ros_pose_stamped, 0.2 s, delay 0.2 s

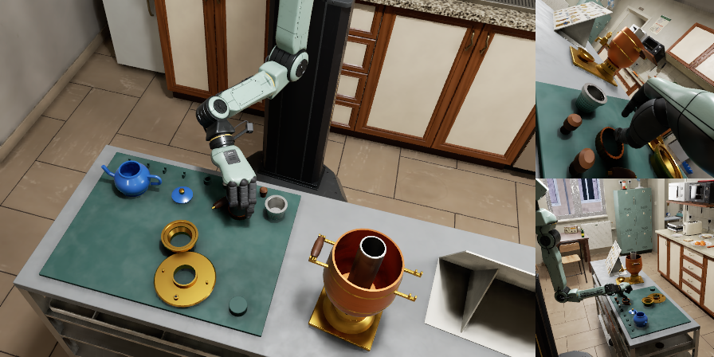R 569 33 57, 39 22 -90, 62 66 43, 15, tips 20 32 149, 20 81 150, 8 52 89, -13 49 80. Base. Camera 1274 298 1093, -61 -18 -77, -33 94 4
pose: {position: {x: 0.5686, y: 0.0334, z: 0.0569}, orientation: {x: 0.371, y: 0.900, z: 0.179, w: 0.141}}
gripper: {position: 0.0149}
thumb: {thumb_x: 0.0197, thumb_y: 0.0325, thumb_z: 0.1485}
index: {index_x: 0.0203, index_y: 0.0806, index_z: 0.1501}
middle: {middle_x: 0.0083, middle_y: 0.0522, middle_z: 0.0892}
ring: {ring_x: -0.0135, ring_y: 0.0485, ring_z: 0.0798}
base: {forward: 0.0000, left: 0.0000, turn_left: 0.000}

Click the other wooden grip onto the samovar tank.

pose: {position: {x: 0.5687, y: 0.0331, z: 0.0386}, orientation: {x: 0.373, y: 0.900, z: 0.176, w: 0.141}}
gripper: {position: 0.0150}
thumb: {thumb_x: 0.0198, thumb_y: 0.0324, thumb_z: 0.1485}
index: {index_x: 0.0202, index_y: 0.0804, index_z: 0.1501}
middle: {middle_x: 0.0082, middle_y: 0.0524, middle_z: 0.0893}
ring: {ring_x: -0.0135, ring_y: 0.0485, ring_z: 0.0799}
